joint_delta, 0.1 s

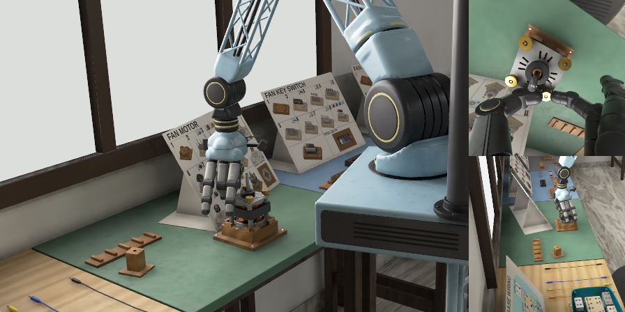R joints 39 37 16 119 -22 26 -104, 566 -244 920, 0 0 -100, -14 99 0, 12, tips 0 -19 156, 30 105 171, 0 16 159, -30 108 170. Torso joints 581. Base. Camera -184 1257 1524, 42 -86 -29, -90 -42 -6

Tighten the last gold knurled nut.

R499500498500499498501512t500494501i500516489m500507502r500514489 B500500500
